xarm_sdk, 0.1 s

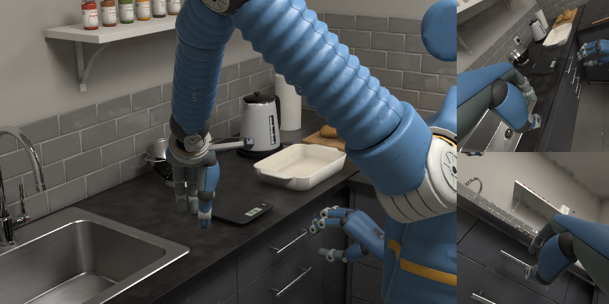R 539 -281 821, 90 2 -45, 45 1 90, 43, tips 26 40 198, 37 109 200, 7 109 200, -22 110 194. L 579 198 1092, 5 -5 -100, -69 72 -7, 42, tips 26 -41 198, 37 -109 200, 7 -109 200, -22 -110 194. Camera -345 1253 1727, 59 -74 -33, -79 -62 -3
right.set_servo_cartesian([538.6, -281.2, 820.9, 116.4, -0.1, 91.0])
right.set_gripper_position(236)
right.move_thumb(26.3, 40.4, 197.8)
right.move_index(36.7, 108.6, 200.0)
right.move_middle(7.2, 109.1, 199.6)
right.move_ring(-22.1, 109.6, 193.5)
left.set_servo_cartesian([579.3, 198.1, 1091.6, -176.2, 0.0, -135.9])
left.set_gripper_position(233)
left.move_thumb(26.3, -40.6, 197.8)
left.move_index(36.8, -108.6, 199.6)
left.move_middle(7.0, -108.7, 199.7)
left.move_ring(-21.9, -109.8, 193.7)

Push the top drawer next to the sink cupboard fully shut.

right.set_servo_cartesian([538.7, -281.3, 820.6, 116.5, -0.1, 90.9])
right.move_thumb(26.2, 40.4, 197.8)
right.move_index(36.8, 108.5, 200.0)
right.move_middle(7.1, 109.3, 199.4)
right.move_ring(-22.5, 109.4, 193.7)
left.set_servo_cartesian([579.2, 200.3, 1091.2, -176.3, 0.0, -135.9])
left.set_gripper_position(234)
left.move_thumb(26.2, -40.6, 197.9)
left.move_index(36.8, -108.7, 199.5)
left.move_middle(6.9, -108.9, 199.7)
left.move_ring(-22.2, -110.1, 193.2)
